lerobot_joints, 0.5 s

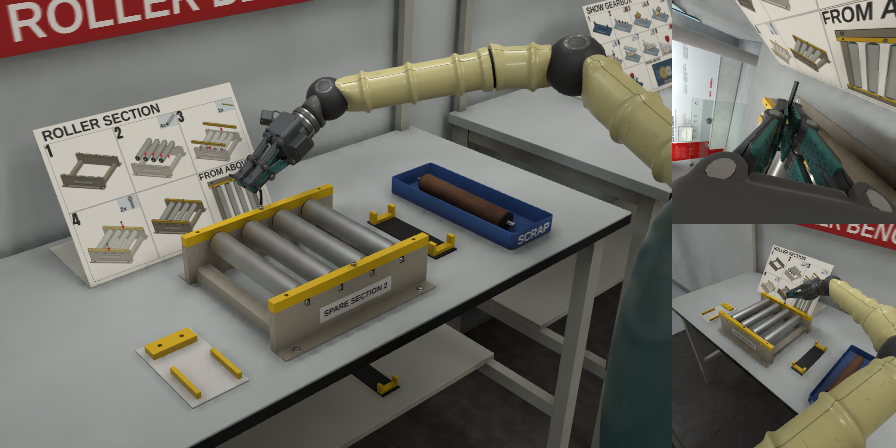R joints 109 33 63 76 -12 -44 14, 935 -17 144, 15 85 -50, -4 -50 -87, 4. Torso joints 505. Camera -59 959 783, 55 -69 -47, -78 -62 -1
{"j1.pos": 109.4, "j2.pos": 32.8, "j3.pos": 63.4, "j4.pos": 76.3, "j5.pos": -12.5, "j6.pos": -43.6, "j7.pos": 14.2, "grip.pos": 4, "t1.pos": 504.8}

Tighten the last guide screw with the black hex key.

{"j1.pos": 109.0, "j2.pos": 32.8, "j3.pos": 63.4, "j4.pos": 76.3, "j5.pos": -12.4, "j6.pos": -43.4, "j7.pos": 13.8, "grip.pos": 0, "t1.pos": 504.8}
